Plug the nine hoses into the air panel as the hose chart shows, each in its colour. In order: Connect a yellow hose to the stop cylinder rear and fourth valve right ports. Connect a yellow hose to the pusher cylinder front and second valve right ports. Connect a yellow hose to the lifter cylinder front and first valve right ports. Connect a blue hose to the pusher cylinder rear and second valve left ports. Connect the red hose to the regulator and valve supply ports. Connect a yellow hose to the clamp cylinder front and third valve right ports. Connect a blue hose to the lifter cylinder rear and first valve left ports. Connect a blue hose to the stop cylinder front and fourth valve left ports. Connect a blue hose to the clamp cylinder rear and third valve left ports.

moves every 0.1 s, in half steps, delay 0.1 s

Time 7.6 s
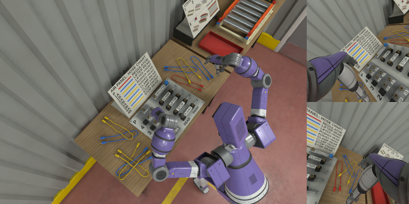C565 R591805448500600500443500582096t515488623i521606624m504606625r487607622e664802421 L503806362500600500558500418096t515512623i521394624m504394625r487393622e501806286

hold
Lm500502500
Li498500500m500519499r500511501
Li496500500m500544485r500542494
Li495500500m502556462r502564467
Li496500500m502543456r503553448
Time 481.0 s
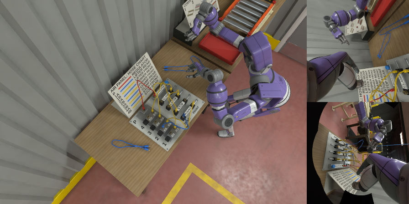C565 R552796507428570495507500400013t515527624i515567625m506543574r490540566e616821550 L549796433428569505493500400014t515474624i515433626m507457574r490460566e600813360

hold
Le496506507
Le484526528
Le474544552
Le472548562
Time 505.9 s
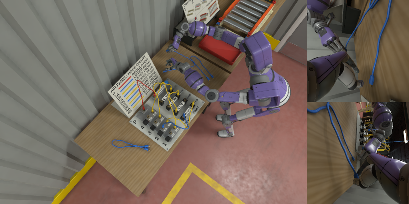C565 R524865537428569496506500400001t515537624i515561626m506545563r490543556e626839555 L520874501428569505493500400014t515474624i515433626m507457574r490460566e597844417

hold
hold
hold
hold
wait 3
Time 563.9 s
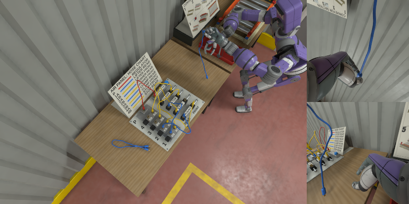C565 R604858521480573435405500530013t515527624i515567625m507544574r490540566e672842610 L574760485423441476530500405003t515466624i516441625m507454563r489457556e674788424

hold
hold
hold
hold
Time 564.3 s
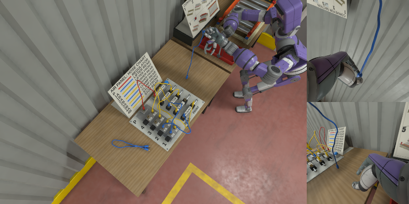C565 R604858521480573435405500530013t515527624i515567625m507544574r490540566e672842610 L574760485423441476530500405003t515466624i516441625m507454563r489457556e674788424

hold
hold
hold
hold
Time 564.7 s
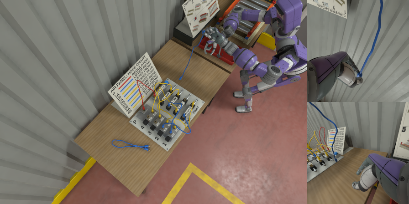C565 R604858521480573435405500530013t515527624i515567625m507544574r490540566e672842610 L574760485423441476530500405003t515466624i516441625m507454563r489457556e674788424

hold
hold
hold
hold
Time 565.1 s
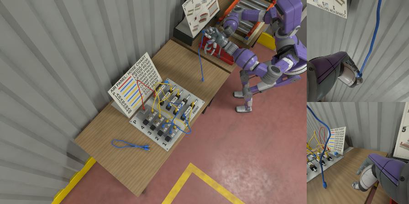C565 R604858521480573435405500530013t515527624i515567625m507544574r490540566e672842610 L574760485423441476530500405003t515466624i516441625m507454563r489457556e674788424

hold
hold
hold
hold
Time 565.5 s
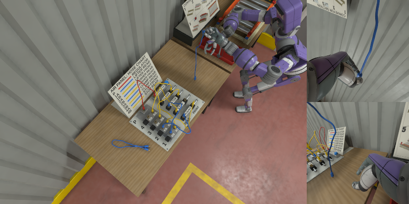C565 R604858521480573435405500530013t515527624i515567625m507544574r490540566e672842610 L574760485423441476530500405003t515466624i516441625m507454563r489457556e674788424

hold
hold
hold
hold
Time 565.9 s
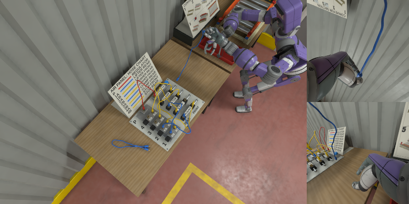C565 R604858521480573435405500530013t515527624i515567625m507544574r490540566e672842610 L574760485423441476530500405003t515466624i516441625m507454563r489457556e674788424

hold
hold
hold
hold
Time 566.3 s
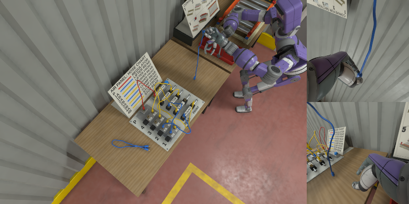C565 R604858521480573435405500530013t515527624i515567625m507544574r490540566e672842610 L574760485423441476530500405003t515466624i516441625m507454563r489457556e674788424

hold
hold
hold
R495504493498500499500t500497500i500503500
